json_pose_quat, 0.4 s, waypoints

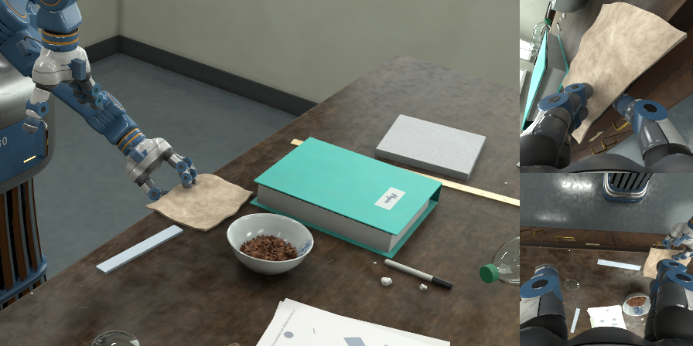R 486 -174 1169, 0 0 -100, 0 100 0, 115, tips 0 -72 116, 15 70 117, -15 70 117. L 532 108 904, 85 4 -52, -38 -63 -68, 26, tips 0 18 117, 15 -25 121, -16 -35 118. Camera 1430 -1161 1833, -42 76 -49, 84 53 10
{"right": {"position": [0.486, -0.174, 1.169], "rotation": [0.000, 0.000, -1.000, 0.000], "gripper": 0.115, "thumb": [0.000, -0.072, 0.116], "index": [0.015, 0.070, 0.117], "middle": [-0.015, 0.070, 0.117]}, "left": {"position": [0.532, 0.108, 0.904], "rotation": [0.228, -0.791, 0.366, -0.433], "gripper": 0.026, "thumb": [0.000, 0.018, 0.117], "index": [0.015, -0.025, 0.121], "middle": [-0.016, -0.035, 0.118]}}

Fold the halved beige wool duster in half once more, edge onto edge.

{"left": {"gripper": 0.011, "thumb": [0.000, 0.008, 0.114], "index": [0.015, -0.016, 0.120], "middle": [-0.016, -0.036, 0.118]}}
